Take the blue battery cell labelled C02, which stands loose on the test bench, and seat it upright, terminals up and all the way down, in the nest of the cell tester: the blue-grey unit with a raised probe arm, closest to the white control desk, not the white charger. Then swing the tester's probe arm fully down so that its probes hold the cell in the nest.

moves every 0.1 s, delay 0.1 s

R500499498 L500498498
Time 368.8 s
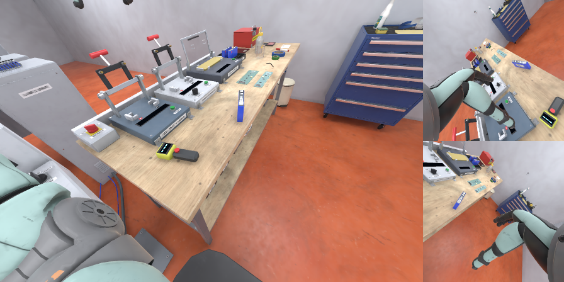C545 R529499302500600500553500585081t513490603i518589604m503589605e562477226 L449495346500600500447500415081t513510603i518411604m503411605e401498283

L499499499
R501498498 L495501503500497498500
L487505511500494495500
L479511520499491493500
L474518528498487491500
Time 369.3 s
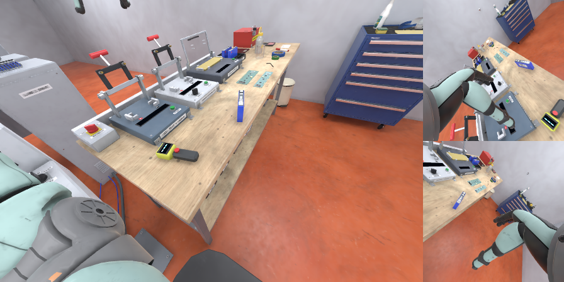C545 R529499302500600500553500585081t513490603i518589604m503589605e562477226 L443498351507600499455502411081t513510603i518411604m503411605e397503286

L472526536497484489500e486532523
L473536543496482487500e487540529
L480547549495481487500e491545532
L492556553494481487500e499549538
L509563556493481488500e509552542
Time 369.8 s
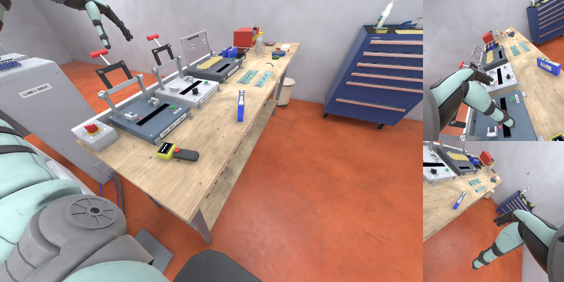C545 R529498302500600500553500585081t513490603i518589604m503589605e563477226 L432521377532595496487500401081t513510603i518411604m503410605e393525301

R501499498 L530568555493483490500e521554545
L554567552494486493500e536550547
L576562545496488495500e549546545
L594553535497489497500e561539540
L606544522497487498500e571530534
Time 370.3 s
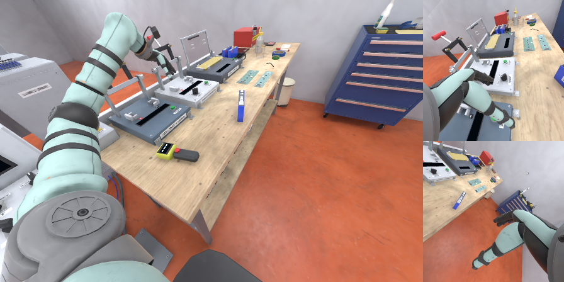C545 R529499302501600500553500585081t513490603i518589604m503589605e563476225 L466557403546589494513487402081t513510603i518411604m503410605e415550325

L608534509496481499500e578517527
L596524498495475501500e578506517
L576513492497472503500
L557502489501471504500
L543494488505471505500
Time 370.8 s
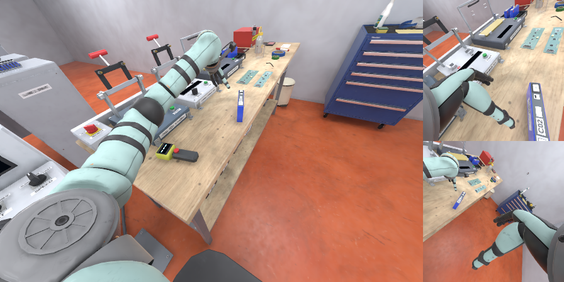C545 R529499302500600500553500585081t513490603i518589604m503589605e561476225 L511569404542590508555482419081t513510603i518411604m503410605e454552333

L532489489508474505500
L525485489510478504500
L520484489510481502500e532488492
L515484490510485502500e525488492
L510487492508490502500
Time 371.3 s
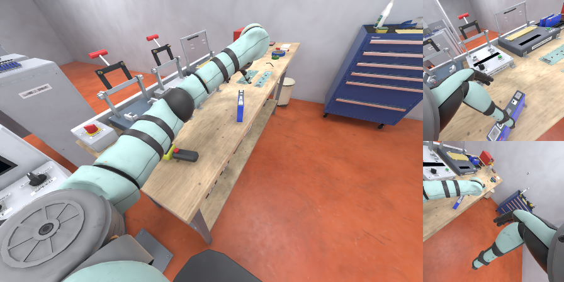C545 R529499302500600500553500585081t513490603i518589604m503589605e561476225 L524563400528588538584497445081t513510603i518411604m503410605e474546329

L505491495505495501500
L502496497502498500500
hold
L499498498
hold
hold
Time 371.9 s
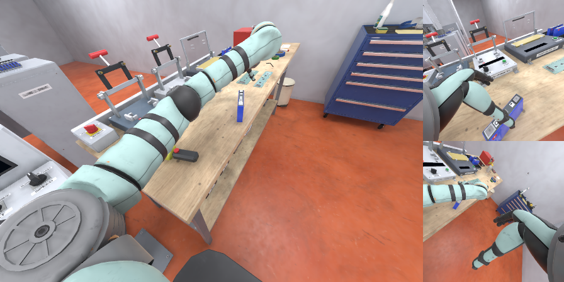C545 R529499302500600500553500585081t513490603i518589604m503589605e561476225 L526561400525587543586500449081t513510603i518411604m503410605e476545328

hold
L499498497
L499497496
L499497496
hold
hold
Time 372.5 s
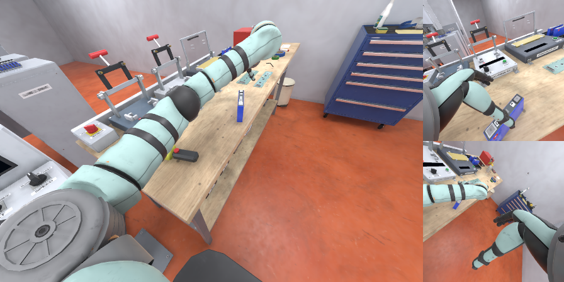C545 R529499302500600500553500585081t513490603i518589604m503589605e561476225 L526560399525587543586500449081t513510603i518411604m503410605e476545329

L500508498t500499500i500501500m500502500
L500518498t500493501i500507501m500507500
L501526499t500489501i500512501m500512500
L501530500500499500500t500485501i500514501m500512500
L501532499t500487500i500512500m500512500
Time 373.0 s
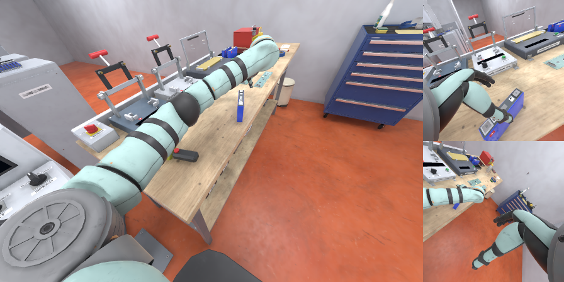C545 R529499302500600500553500585081t513490603i518589604m503589605e562476225 L526572400525587543587500450065t513499605i518423606m504422605e475552329

L501533498t500495500i500500499m500504500
L501529499t500490500i500506500m500505500
L501524499t500497500i500502500m500502500
L500518498t500497500i500505500m500505500
L500512498t500490499i500507500m500504500
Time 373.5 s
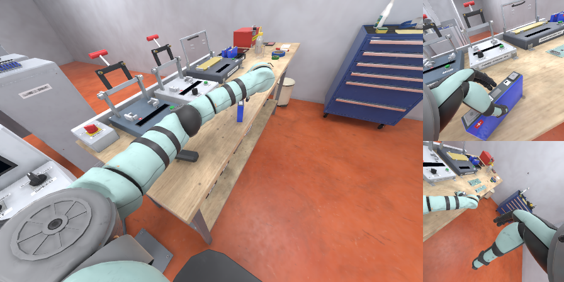C545 R529499302500600500553500585081t513490603i518589604m503589605e561476225 L527588400525587543587500450047t513489605i518430605m504429605e475559328

L500506498t501476495i500516498m500509499
Lt500498500i500502500m500502500
Lt500510501i500495500m500499500
Lt499513501i500493500
Lt500507500i500496500
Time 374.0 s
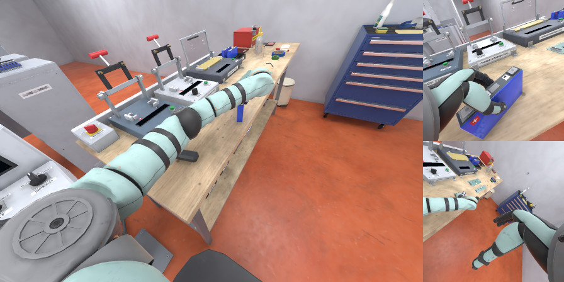C545 R529499302500600500553500585081t513490603i518589604m503589605e561476225 L527590400525587543587500450041t513487605i518433605m504433605e475560328

Lt500496500i500503500m500503500
Li500505500m500505500
L499499498t500494500i500505500m500505500
Lt500495500i500505500m500505500
L500498498t500496500i500505500m500505500
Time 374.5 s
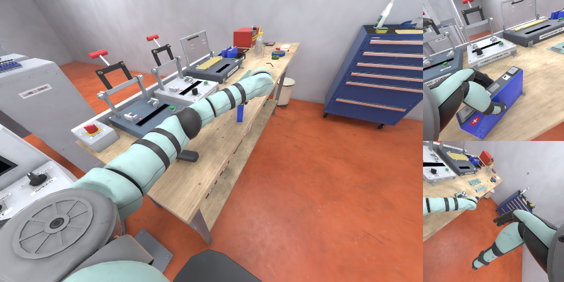C545 R529499302500600500553500585081t513490603i518589604m503589605e561476225 L527590400525587543587500450032t513483605i518438605m504438605e474561328

Lt500496500i500505500m500505500
L500498498t500496500i500499500m500505500
Lt500496500i500499500m500505500
Lt500499500i500501500m499500500
Lt500489497i500510498m500503498
Lt502478493i499517496m500507497
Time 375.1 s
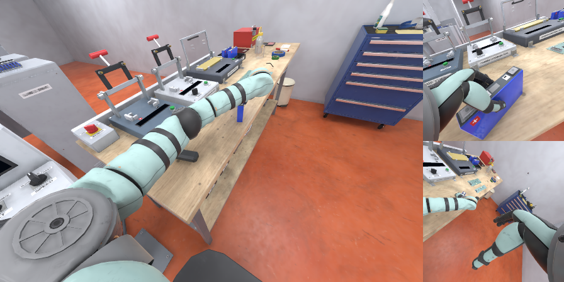C545 R529499302500600500553500585081t513490603i518589604m503589605e562476225 L527590400525587543587500450024t513478604i518440605m503444605e475560328

Lt503470488i499521493m501511496
hold
Lt502471488i500521493
hold
L500497498m500510496
L500495498e501495501
L500488498
L499479498
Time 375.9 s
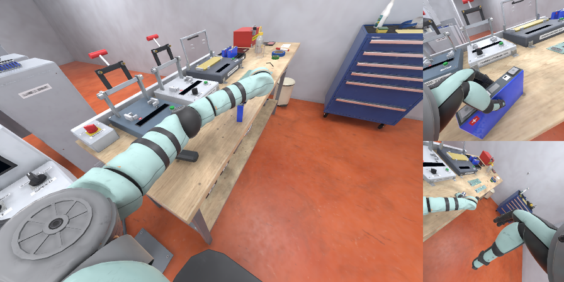C546 R529498301500600500553500585081t513490603i518589604m503589605e561476225 L527588400525587543587500450022t511477604i517442605m503444605e474559328

L498470497
L496462495501500500500
L493459495
L490463497
L488469498
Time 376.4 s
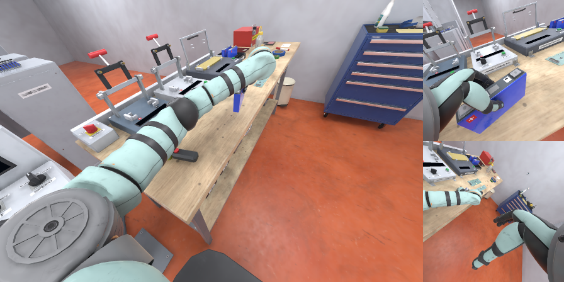C545 R529498301500600500553500585081t513490603i518589604m503589605e561476225 L524571400525587543587500450022t510477604i518442605m503444605e473552329

L489477497t507471488i499519494m501512496
L494486497
L498492497
hold
hold
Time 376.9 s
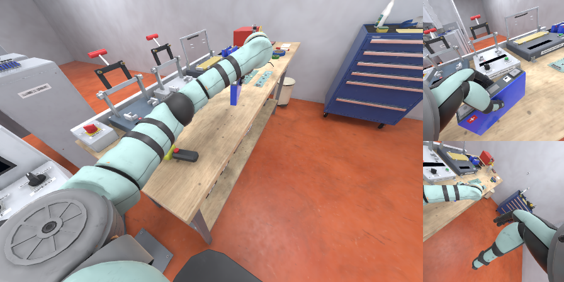C546 R529498301500600500553500585081t513490603i518589604m503589605e561476225 L521566400525587543587500450022t511477604i517442605m503444606e471550330

hold
hold
L489492497501501501500e490499502
L478488497501501502500e479499504
L468486497501502503500e472500506
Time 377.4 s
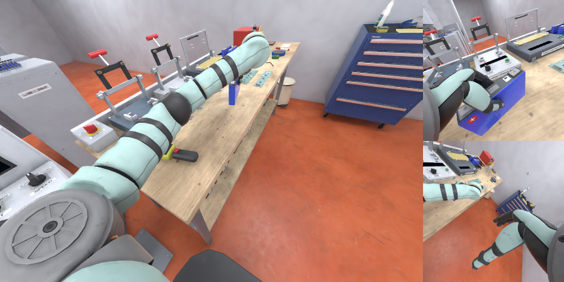C545 R529499301500600500553500585081t513490603i518589604m503589605e561476225 L517565400524587544586502449022t511477604i517442605m503444606e465550331

L462486498501503503500e466502505
L456487498502503504500e461502504
L452488498502503505500t507471488m500511495e456501501
L449490498502503505500e455500499
L447491498502503505500e452499495
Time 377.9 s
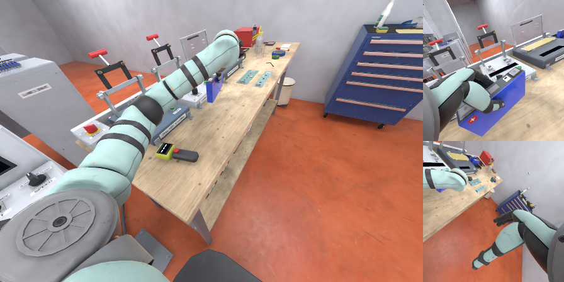C546 R529499301500600500553500585081t513490603i518589604m503589605e562476225 L492560401520586546582510444022t513478604i517442605m503445605e442551333

L447493498502503505500e452499491
L447495498503503504500e452498487
L446495498503503504500e453495484
L447495498502503505500e456492481
L447495498502503505500t503471488e457489477
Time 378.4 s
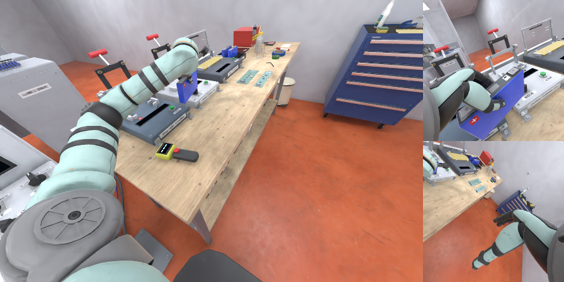C546 R529498301500600500553500585081t513490603i518589604m503589605e562476225 L463560402516586549577520440022t514478605i516442605m503445605e415549325

L448495498503504504500e459486474
L448496498503504504500e462480471
L447497498503503505500e467476469
L448498498503503505500e474470469
L451500498503503504500
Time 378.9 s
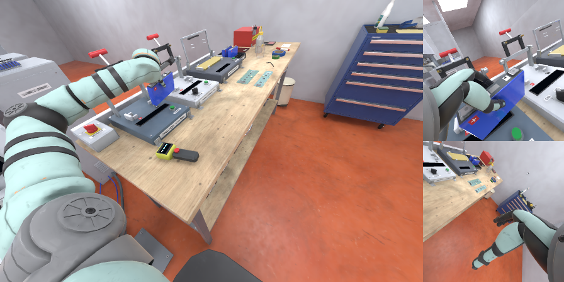C545 R529499301500600500553500585081t513490603i518589604m503589605e563476225 L433561403513584552571529435022t514478605i516442605m503445605e395536308

L455501497503502503500
L461502497502501502500t502471488i501519493
L468502497
L474502497
L480501498
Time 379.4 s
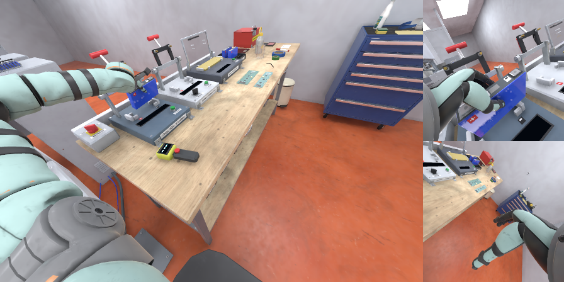C545 R529499302500600500553500585081t513490603i518589604m503589605e563477225 L413565404512583554568533435022t512478604i518443605m503445605e392522298

L486500497
L493497497
hold
hold
hold
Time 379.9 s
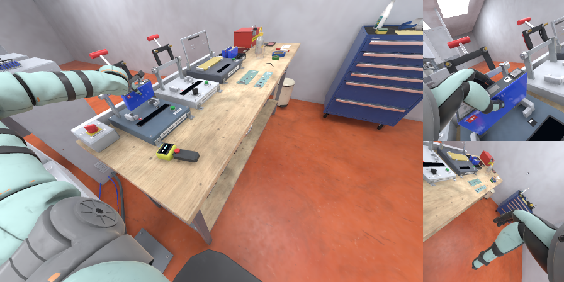C545 R529499302500600500553500585081t513490603i518589604m503589605e563476225 L409566404512583554568533435022t511478604i518443605m503445605e392521297

hold
Lt505470488i499518494
hold
L502494497
hold
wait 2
